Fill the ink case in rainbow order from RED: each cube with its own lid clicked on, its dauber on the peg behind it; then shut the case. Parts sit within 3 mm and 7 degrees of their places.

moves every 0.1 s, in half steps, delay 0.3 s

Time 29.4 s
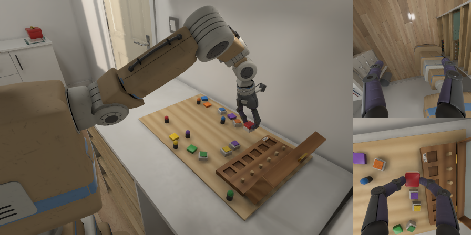C536 R572624406526596502542490410025t500480645i500521646e516531369 L284584407500600500593500538126t500575646i500426647e298516351

R538516481500486494500
R518510490500492494500
Rt500523490i500467484
Rt500517493i500475490
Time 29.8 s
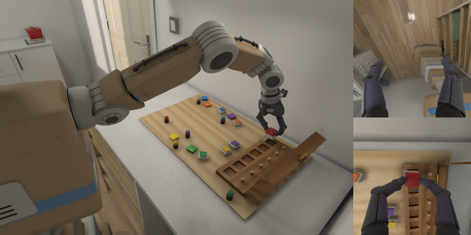C536 R589627399528596506554489417025t500480645i500521646e520539370 L284584407500600500593500538126t500575646i500426647e298516351

Rt500512496i500483494
hold
Ri500482494
R500498497
hold
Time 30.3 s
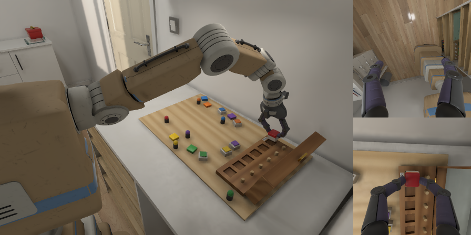C536 R590628398530595506556488418026t500479646i500522646e520540369 L284584407500600500593500538126t500575646i500426647e298516351

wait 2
R496506499500498500500
R493516499499496501500
R494520497
R497518497
R493508499
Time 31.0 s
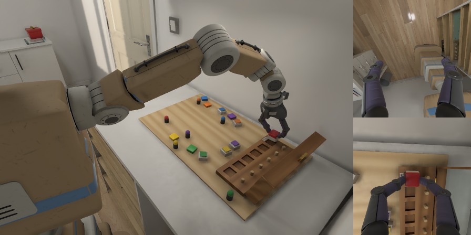C536 R590629398530595506556488418026t500479646i500522646e521541369 L284584407500600500593500538126t500575646i500426647e298516351

R490500499501500501500
R494500497503500508500
R503504497503500517500
R508508497503500520500
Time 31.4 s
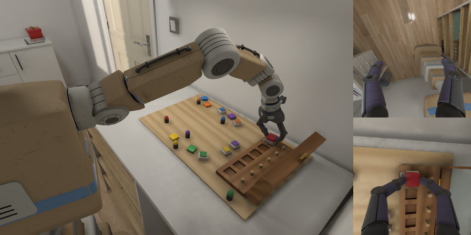C536 R589633399529595506557488419026t500479646i500522646e521542370 L284584407500600500593500538126t500575646i500426647e298516351

R508506497503500517500t500509497i500486496
R503502497501500510500t500503499i500495499
Rt500499500i500501500
Rt500497500i500503500
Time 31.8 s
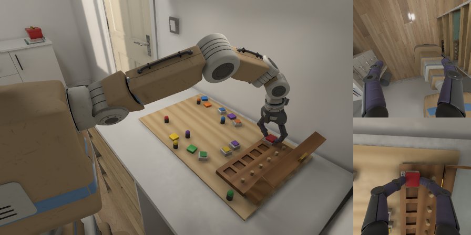C536 R590634398519598508558495418026t500479646i500522647e523547372 L284584407500600500593500538126t500575646i500426647e298516351

Rt500495500i500504500
hold
hold
hold
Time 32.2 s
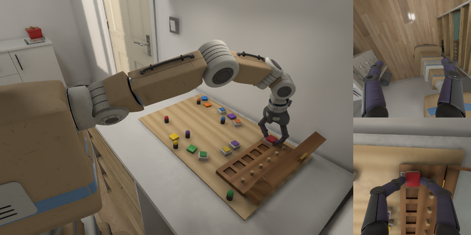C536 R590635398515599508558498419031t500477646i500525647e523550374 L284584407500600500593500538126t500575646i500426647e298516351

R500492497t500499500
R499480499
R494466500500504500500
R479460504501510501500
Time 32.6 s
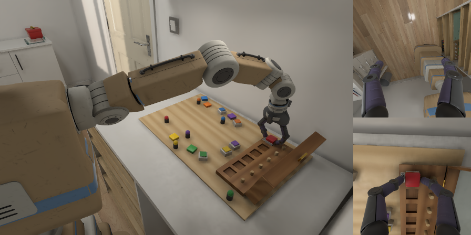C536 R590635398515599508558498419037t500474646i500527647e523550374 L284584407500600500593500538126t500575646i500426647e298516351

R458464512501516501500t500504501i500495500
R432474523501520499500t500506499i500490497
R410484535500522500500t500503500i500496500
R396490540501524501500t500508497i500487496
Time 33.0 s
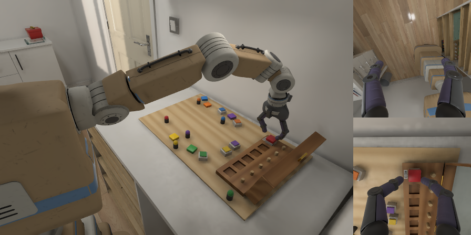C536 R587629399515599508554498416038t500473646i500527647e522546374 L284584407500600500593500538126t500575646i500426647e298516351

R386494545501526501500t500499501i500502501
R383496545500526503500
R380496545500526503500
R383498545500526503500
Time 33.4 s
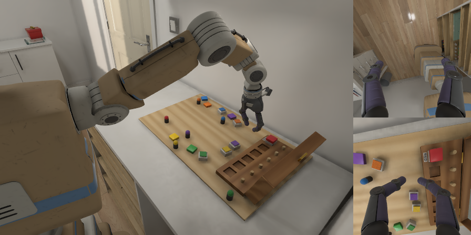C536 R568626408518598506538498408021t500480645i500517645e517534369 L284584407500600500593500538126t500575646i500426647e298516351

R383498545501526501500
R383500545501526501500
R383498545501526504500
R384498543501528504500
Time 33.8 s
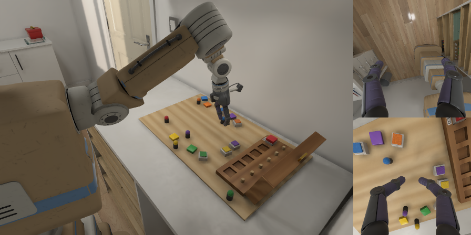C536 R546626417518598503522499402029t500477646i500522646e515530369 L284584407500600500593500538126t500575646i500426647e298516351

R383500545500528503500
R382500546501528501500e468504584
R384500546501526501500e451490584
R393500540501524501500e445490578
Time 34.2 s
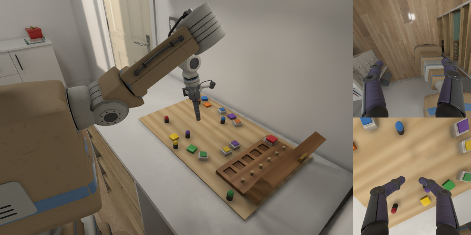C536 R518626428518598500500500400029t500477646i500522646e513531379 L284584407500600500593500538126t500575646i500426647e298516351

R407502535501524504500e448494567
R435510523501522504500e461502551
R459516516503518503500e475508537
R482510507e487508521
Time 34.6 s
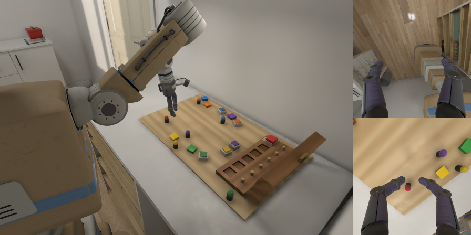C536 R494627437518598496481500402029t500477646i500522646e504530396 L284584407500600500593500537126t500575646i500426647e298516351

R494502500501502501500
hold
hold
R500510500
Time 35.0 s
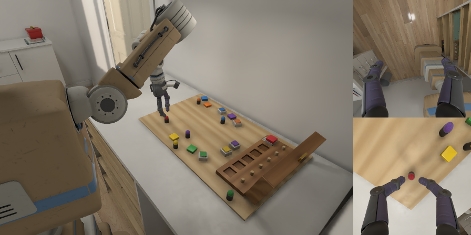C536 R487629440517598495471500404029t500477646i500522646e499531404 L284584407500600500593500537126t500575646i500426647e298516351

R499526501
R500530500
R500526497t500506500i500495500
R500518497
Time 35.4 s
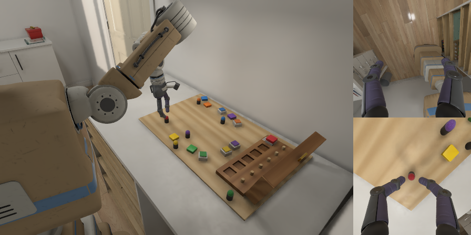C536 R487632441516599495471500404029t500477646i500522646e499531404 L284584407500600500593500538126t500575646i500426647e298516351

R499512496t500506500
R497504497500500500500t500506500i500495500
Rt500506500i500495500
R500498497t500502499i500499499
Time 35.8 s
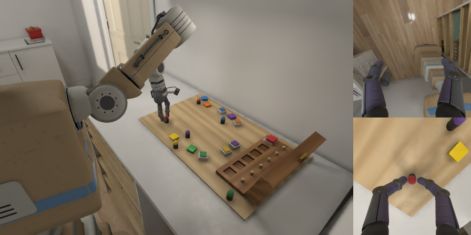C536 R487638441516599495471500404021t500482646i500519646e499535407 L284584407500600500593500538126t500575646i500426647e298516351

Rt500506497i500490496
Rt500511494i500481492
R500494497t500515493i500477490
R501478496
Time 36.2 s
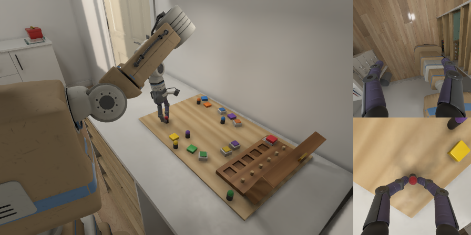C536 R487638441516599495471500404017t500485647i500518647e499535408 L284584407500600500593500538126t500575646i500426647e298516351

R507462493
R528454483
R552454473
R577460461
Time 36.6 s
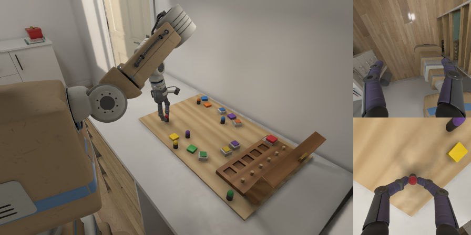C536 R487636441516599495471500404014t500486645i500516646e499535407 L284584407500600500593500537126t500575646i500426647e298516351

R596468451
R607478445
R608486444
R607492445499500496500
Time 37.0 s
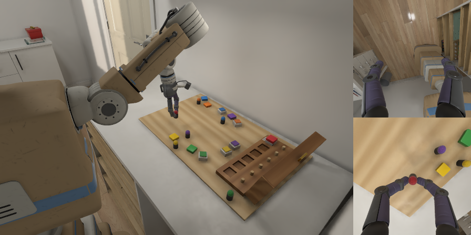C536 R498628436516599495471500404014t500486645i500516646e506532396 L284584407500600500593500538126t500575646i500426647e298516351

R610494445
R608494447
R608492447
R611492444
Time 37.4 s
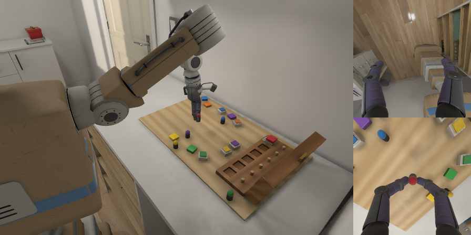C536 R524625423516599495471500404014t500486645i500516646e514532380 L284584407500600500593500538126t500575646i500426647e298516351

R608492444
R610492445
R607492448
R608494447
